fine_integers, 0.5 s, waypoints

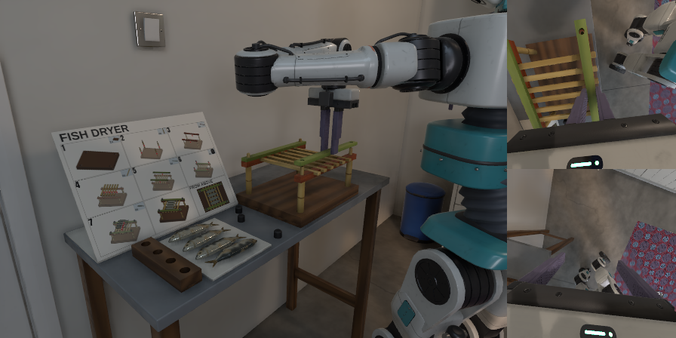R 340 -272 263, 0 0 -100, -77 -64 0, 128. L 283 285 178, 0 0 -100, -86 -52 0, 21. Base. Camera -530 732 412, 92 -25 -31, -27 -96 0
33960,-27184,26290,-28445,13274,-7,12800,28340,28537,17776,-27369,15411,42,2076,0,0,0

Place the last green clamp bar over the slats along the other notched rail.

33964,-27191,26285,-28443,13276,-6,12800,28321,28528,16319,-27276,15360,-58,14,5,2,1
